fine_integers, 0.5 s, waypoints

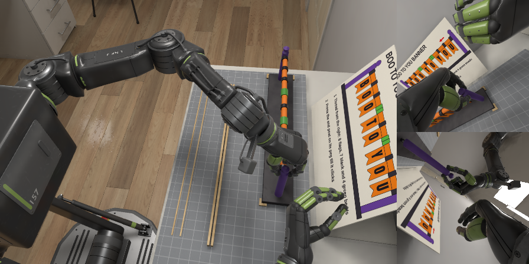R 734 7 238, 83 55 12, -56 79 27, 6, tips 15 36 124, 21 58 125, 4 58 125, -13 58 122, -28 60 109. L 646 115 151, 1 4 -100, -100 -1 -1, 6, tips 18 -32 124, 18 -61 126, 7 -45 63, -10 -43 55, -22 -42 51. Base. Camera 561 -283 844, -16 57 -81, 98 17 -7
73385,683,23814,-2324,14751,6967,624,1515,3640,12450,2100,5754,12522,403,5775,12480,-1252,5825,12202,-2752,6030,10926,64610,11509,15111,-22043,21914,261,564,1812,-3206,12419,1835,-6077,12574,659,-4464,6293,-1035,-4257,5541,-2186,-4192,5068,0,0,0

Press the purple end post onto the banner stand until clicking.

73366,671,23812,-2330,14758,6959,655,1502,3579,12462,2100,5765,12563,405,5781,12478,-1253,5820,12204,-2728,6000,10908,64610,11509,14711,-22088,21958,194,0,1973,-5315,11625,1941,-3881,11663,654,-4479,6358,-1059,-4283,5519,-2138,-4191,5058,-43,-26,0
